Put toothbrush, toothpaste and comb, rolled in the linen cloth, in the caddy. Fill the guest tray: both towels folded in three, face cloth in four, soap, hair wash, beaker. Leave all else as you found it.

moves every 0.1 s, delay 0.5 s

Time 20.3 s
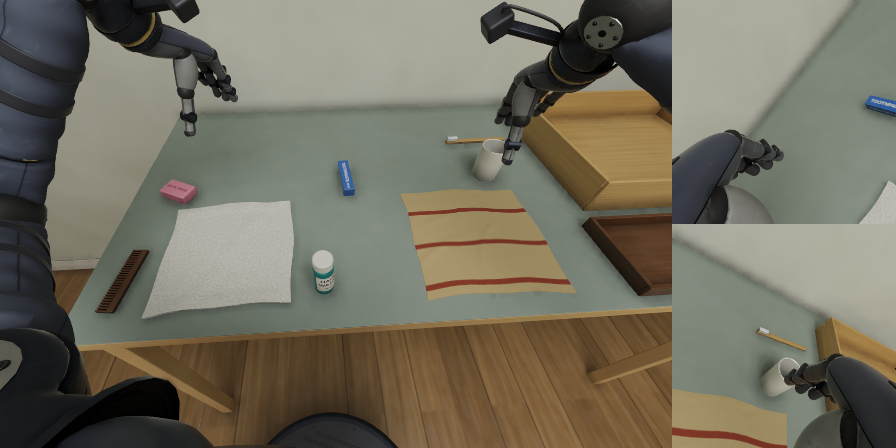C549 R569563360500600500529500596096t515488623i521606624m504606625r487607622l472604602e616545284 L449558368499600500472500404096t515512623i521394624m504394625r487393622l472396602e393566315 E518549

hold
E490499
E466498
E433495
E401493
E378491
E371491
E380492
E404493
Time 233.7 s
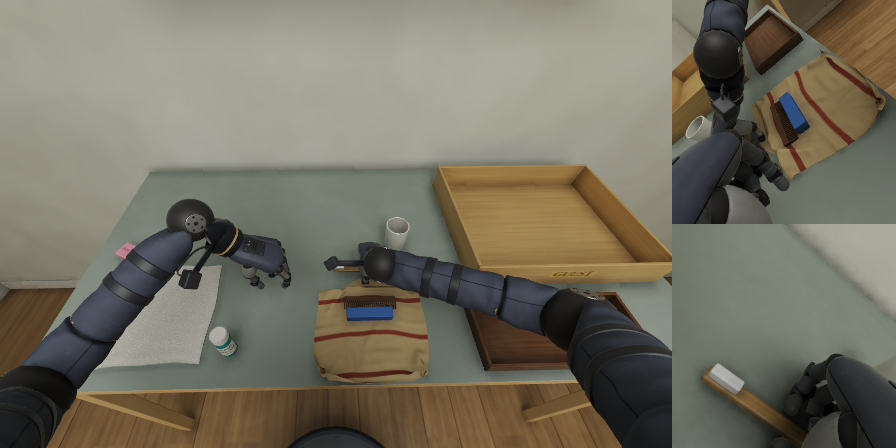C548 R520668362500600500499500600008t517531606i518563607m506544575r490540566l478539560e590601300 L466638334502600501400502496022t515479625i515427626m507456574r490460566l479461560e399610274 E500549

Rt500501499i500499499m500500498r500500499l500500499
Rt501502498i501498498m500500497r500500497l501500497
R500500500t501504498i501496498m500500497
R500497500m500500497r500500497l501501497
R500494500m500500497r500500497l501500497
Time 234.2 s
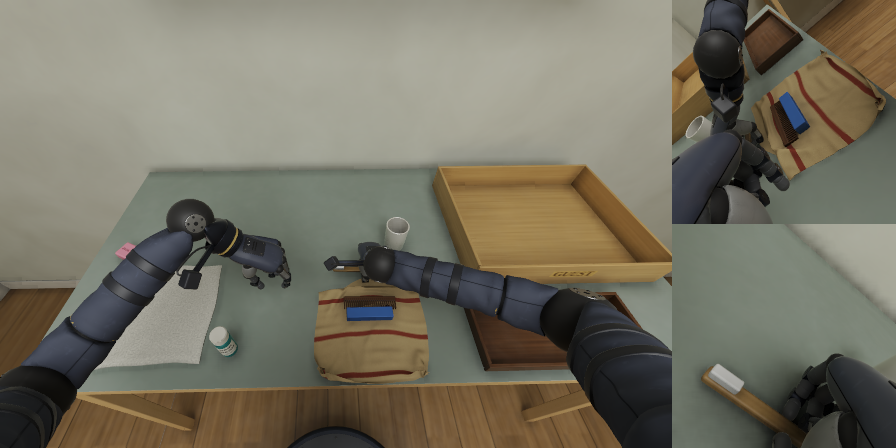C548 R520667362500600500499500600005t517532606i518560608m506544574r490540566l478539560e590601300 L466638334502600501400502496022t515479625i515427626m507456574r490460566l479461560e399610274 E500549

R501492500i500497499m500500497l500500498
R500491499t500503499m500500497r500500497l500500498
R500489496m500500497l500501498
R500488494
R500489491498500500500m500500497r500501499
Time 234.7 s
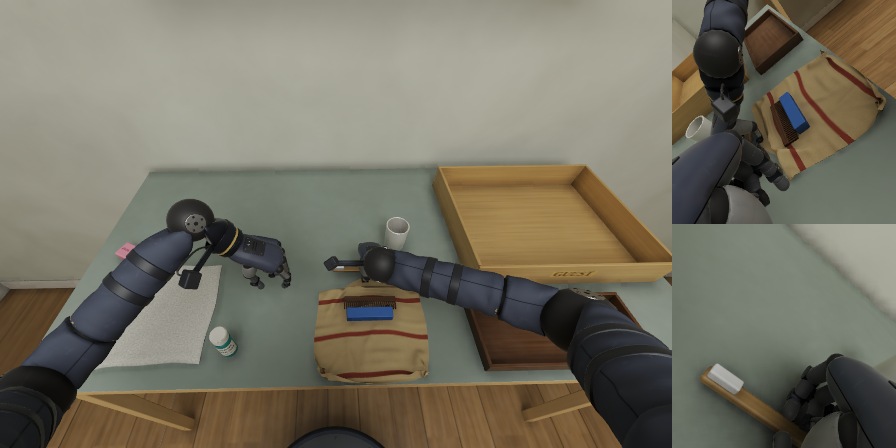C548 R520667362500600500499500600003t518534605i519559607m506544571r490540562l479540556e590600300 L466638334502600501400502496022t515479625i515427626m507456574r490460566l479461560e399610273 E500549

R500492487497500500500i501496499m500501498l500501499
R501496482495499500500e507496499
R501499477494499500500r500501499e508496498
R501499476493499500500
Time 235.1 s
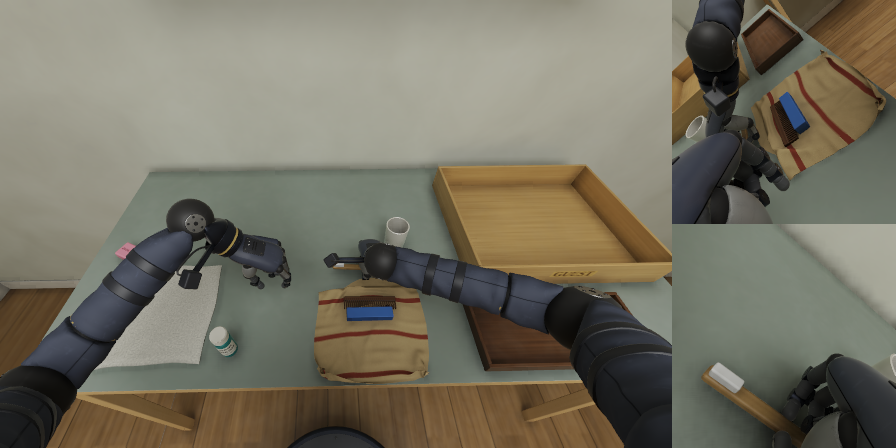C548 R520663361500600500499500600003t518534606i518559607m506544567r490540559l479540554e592599300 L466638334502600501400502496022t515479625i515427626m507456574r490460566l479461560e399610273 E500549

R501499476493499500500
R501501480494499500500
R501504484495499500500
R501506489
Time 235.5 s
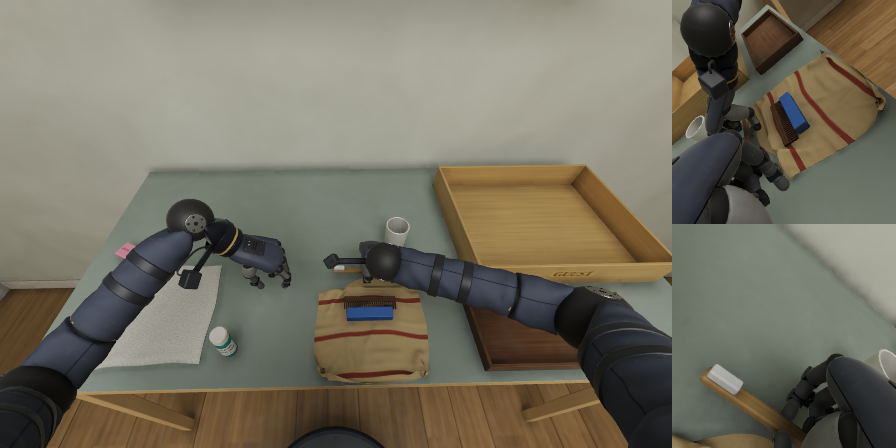C548 R520660354500600495499505600003t518534606i519559608m506545564r490541558l478541553e595598300 L466638334502600501400502496022t515479625i515427626m507456574r490460566l479461560e399610273 E500549

R501507492498500500500
R500506495498500500500
R500504498
hold
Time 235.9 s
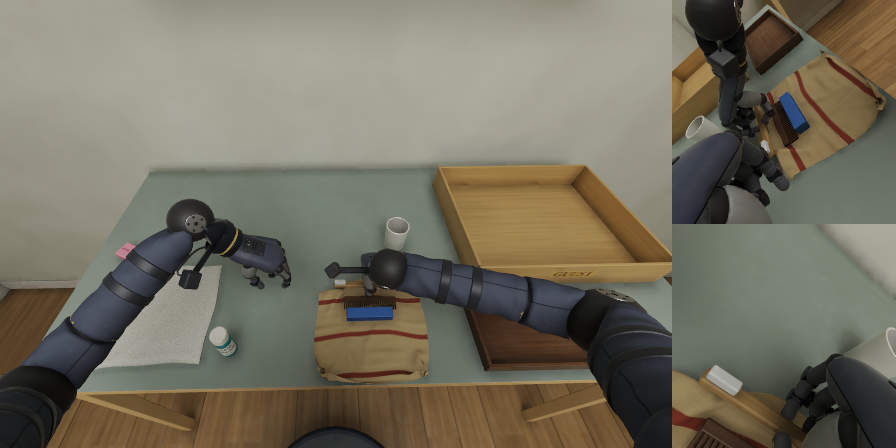C548 R521660344500599486497514599003t518534606i519559608m506545564r490541558l478541552e597598298 L466638334502600501400502496022t515479625i515427626m507456574r490460566l479461560e399610273 E500549

R500501500
hold
hold
R500500499
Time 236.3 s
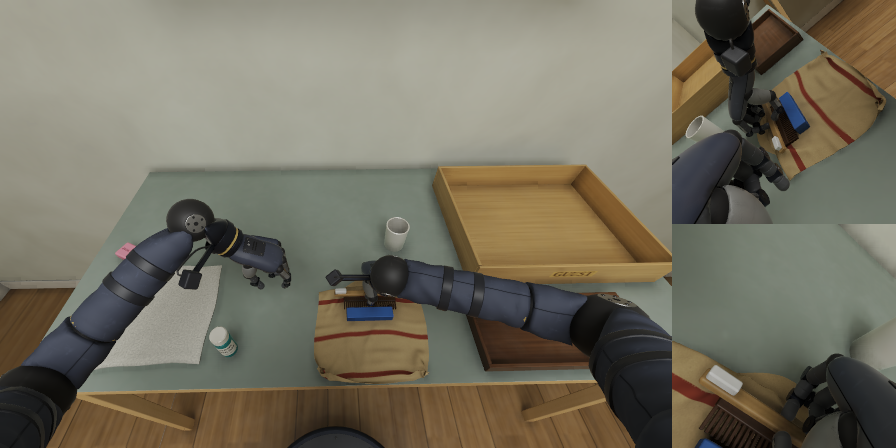C548 R521663341500599483497517598003t518534606i519559608m506545564r490541558l478541552e597599297 L466638334502600501400502496022t515479625i515427626m507456574r490460566l479461560e399610273 E500549

R500501497
R501503496
R501504496
R501504497
R501503498
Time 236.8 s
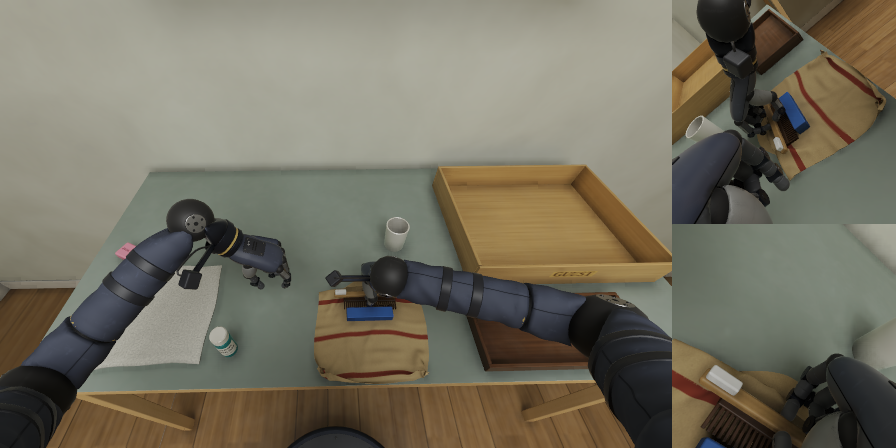C548 R521663341500599483497517598003t518534606i519559608m506545564r490541558l478541552e597599297 L466638334502600501400502496022t515479625i515427626m507456574r490460566l479461560e399610273 E500549

R501504498
R501505498
R501505498
hold
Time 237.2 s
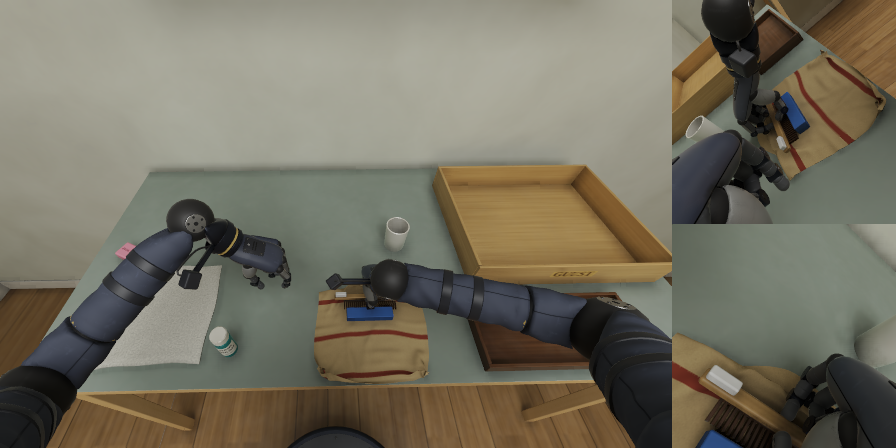C548 R521664340500599483497517598003t518534606i519559608m506545564r490541558l478541552e597600296 L466638334502600501400502496022t515479625i515427626m507456574r490460566l479461560e399610273 E500549

hold
hold
Rt500503499i500496498r499501499
Rt500502500i500498499m500499502r500500501l501500501
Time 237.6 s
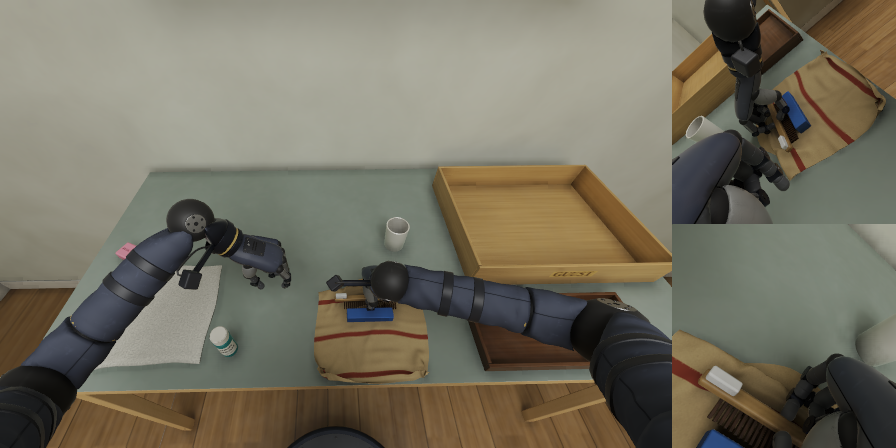C548 R521665339500598483497517598003t518534606i519559608m506545564r490541558l478541552e598600296 L466638334502600501400502496022t515479625i515427626m507456574r490460566l479461560e399610274 E500549

Rt500498500i499502499m500499506r500498503l501498503
Rt500496501i499505500m500498508r500500505l501498506
Rt500496501i499505500m500498505r500499504l500499503
Rt500497500m500499503l500500502
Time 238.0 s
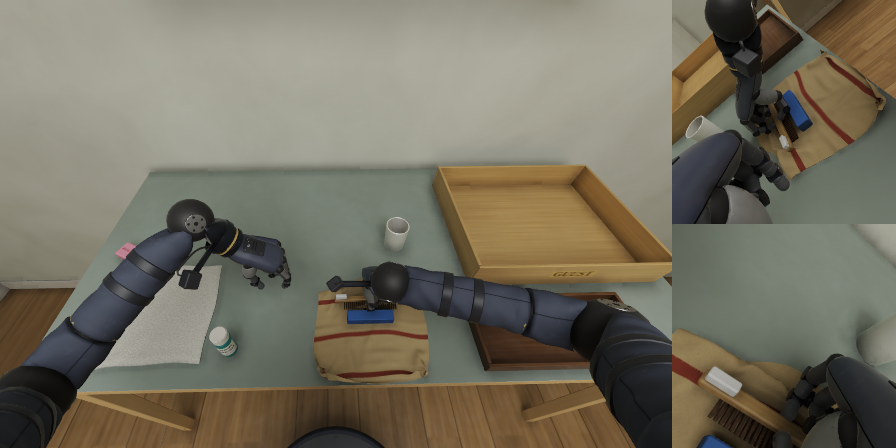C548 R521665339500598483497517598003t518534606i519559608m506545564r490541558l478541552e598600296 L466638334502600501400502496022t515479625i515427626m507456574r490460566l479461560e399610274 E500549

Rt500498500i500501500m500501502r500500502l500500502
Rr500500502
Rr500500502
Rr500500502l500500501
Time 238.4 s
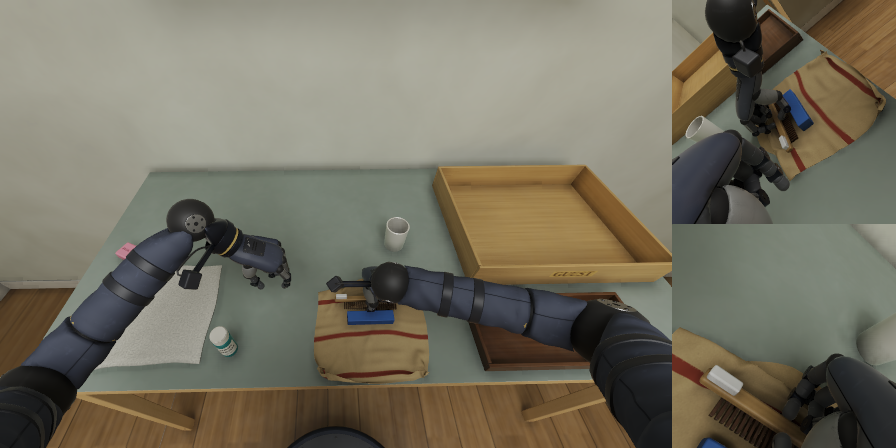C548 R521665339500598483497517598006t517531606i518562608m506543571r490541562l479539557e598600296 L466638334502600501400502496022t515479625i515427626m507456574r490460566l479461560e399610274 E500549

Rm500500501
hold
R500501500
R500499500
R500494501
R500490501t501501500
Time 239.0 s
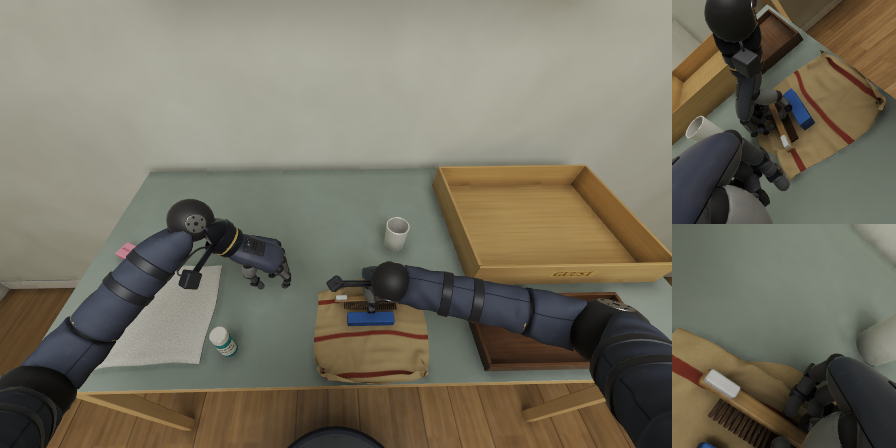C548 R521665339500598482497518598010t517529606i518564608m506543574r490540565l479539559e598600296 L466638334502600501400502496022t515479625i515427626m507456574r490460566l479461560e399610274 E500549

R500486501
R501485501500499500500t500499500i500501500e504491505
R503485502501495500500t500499500
R505486502502491500500t499498500i499502500
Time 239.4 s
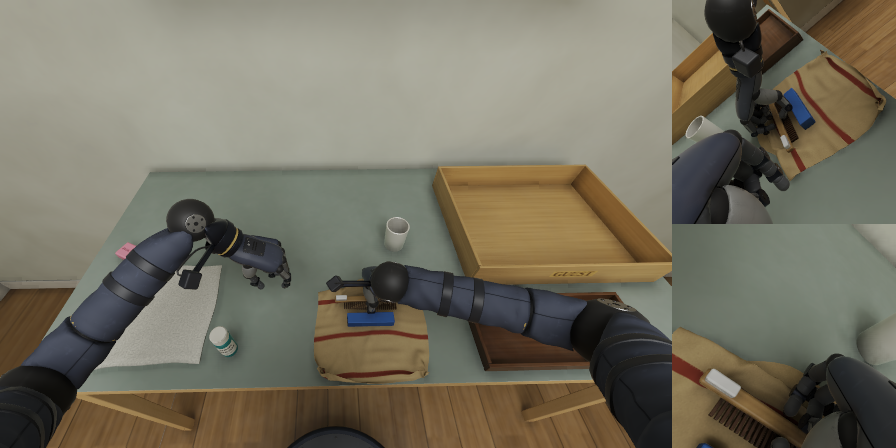C548 R521665339500598482497518598010t517529606i518564608m506543574r490540566l478539559e598600296 L466638334502600501400502496022t515479625i515427626m507456574r490460566l479461560e399610273 E500549

R510486503503488501500
R517486504504485501500t499498500i499503500
R523486505505484501500t500498500i500502500
R527488506504484501500t500497500i500502500
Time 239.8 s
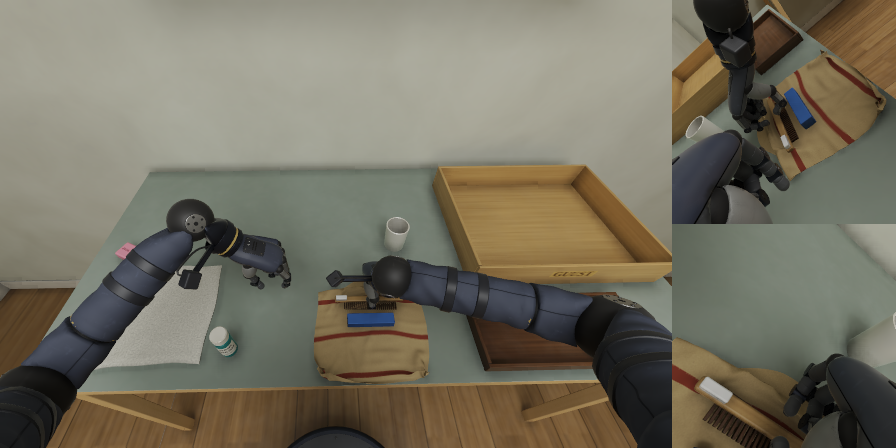C548 R522659339500599483495517598010t518529606i518565608m506543574r490540566l478539559e600597297 L466638334502600501400502496022t515479625i515427626m507456574r490460566l479461560e399610273 E500549

R527489507503486502500t500498500
R524490507503489502500i500501500
R518492506503492501500
R513495505502494500500
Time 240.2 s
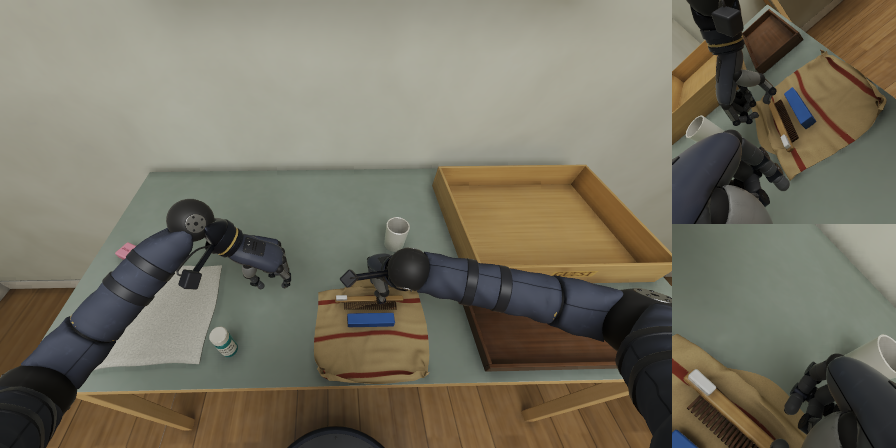C548 R527653341502599489476512596014t517527606i517567608m506543574r490540566l478539559e609590294 L466638334502600501400502496022t515479625i515427626m507456574r490460566l479461560e399610273 E500549

R507498503
hold
hold
Rt500499501i499502502
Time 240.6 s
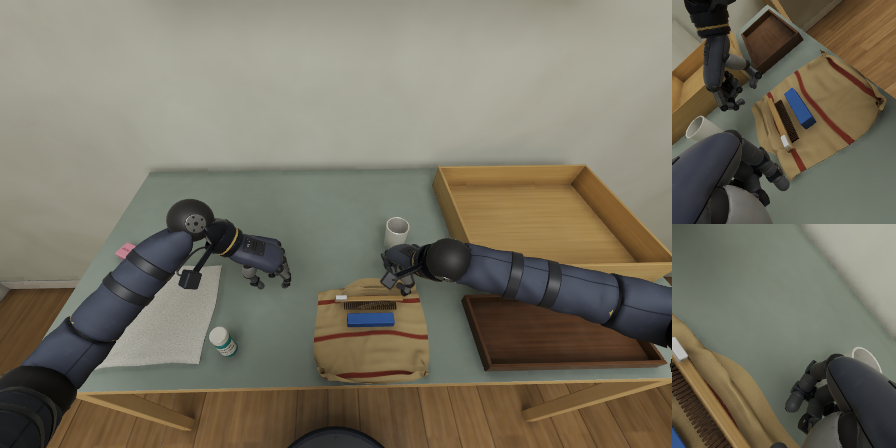C548 R538648345502600494458506591017t517525606i517569608m506543574r490540566l478539559e619583289 L466638334502600501400502496022t515479625i515427626m507456574r490460566l479461560e399610273 E500549

Rt501494508i498509510
Rt500481516i497522516
Rt500471516i499528513
Rt500472508i500522505
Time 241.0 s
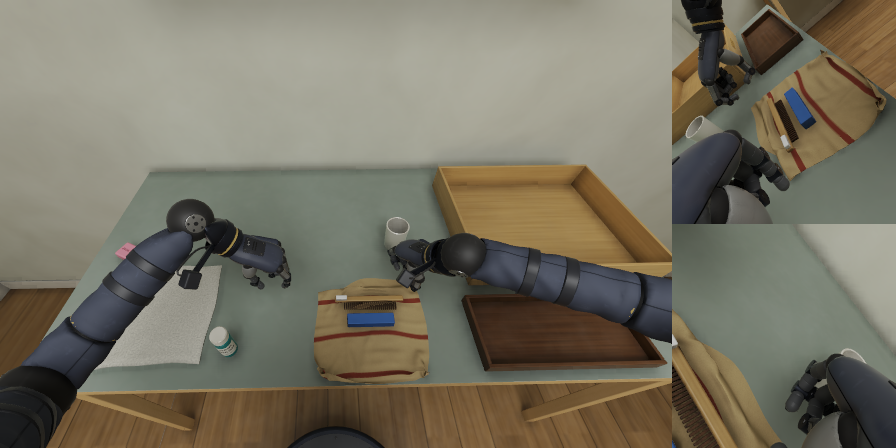C548 R541647346502600495454505589017t517525606i517569608m506543574r490540566l478539559e620582288 L466638334502600501400502496022t515479625i515427626m507456574r490460566l479461560e399610273 E500549

Rt498482501
Rt498491498i501506499
hold
hold
hold
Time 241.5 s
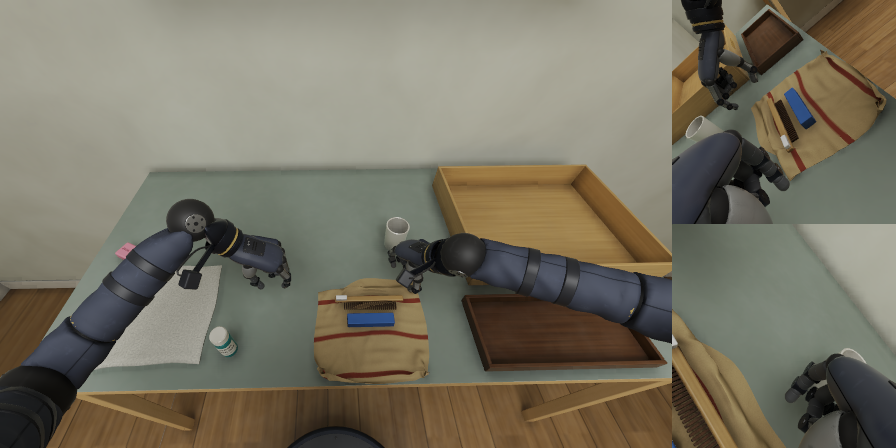C548 R541647346502600495455505589054t517501624i514597625m506543574r490540566l478539559e620582288 L466638334502600501400502496022t515479625i515427626m507456574r490460566l479461560e399610273 E500549

R502500500500498500500t500501501i500499501 L504500501
R505500501500495500500t500505502i500495502 L508501502500499500500i500501500
R508500503500492501500 L514502503500498500500
R510500504500489501500t500508501i500498501 L518502505500497500500t500498500i500502500
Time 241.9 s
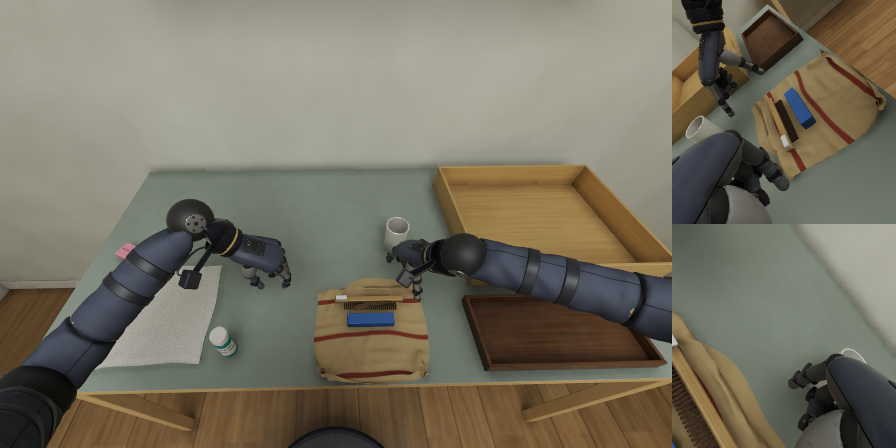C548 R541647346502600495455505589072t515488623i515605624m506543574r490540566l478539559e620582288 L466638334502600501400502496022t515479625i515427626m507456574r490460566l479461560e399610273 E500549

R512500504501486501500i500496500e508486498 L523503507500496500500t500499500i500501500
R512500504501484501500t500507500i500492500 L527505507500496500500i500502500
R512499504501483501500i499491500 L528506507500496500500i500501500
R510500504501483501500t500508500 L528506508501496500500t500498500i500502500
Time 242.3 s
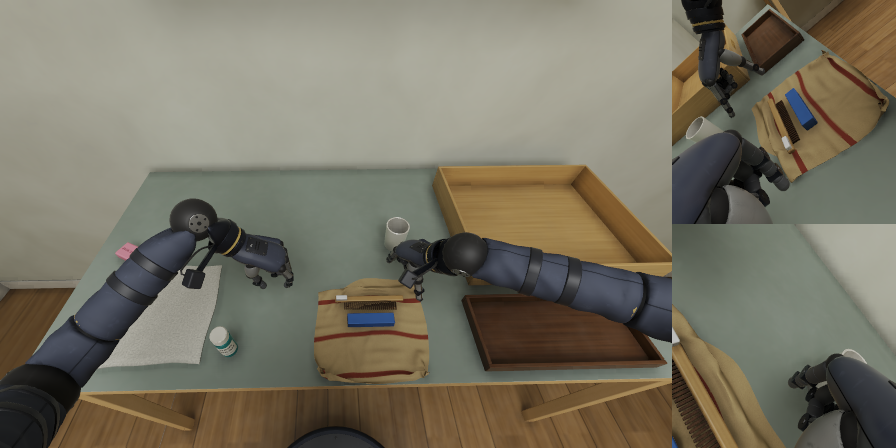C548 R542647346503600495451505587070t515489623i515604624m506543574r490540566l478539559e621581288 L468638334502600501400502495022t515479625i515428626m507456574r490460566l479461560e400610274 E500549

R508500504501483501500t500510500i500493499 L527507508501496500500t500499500i500501500
R506501504501483501500t500505500i501499500m500500499r500500499 L526507507500496500500i500502500
R504500504501483501500i500500499m500501500r500499500 L525506508500495499500i500500499
R503500504501483501500t500507500i500493500r500500501 L525507508500495499500t500499500
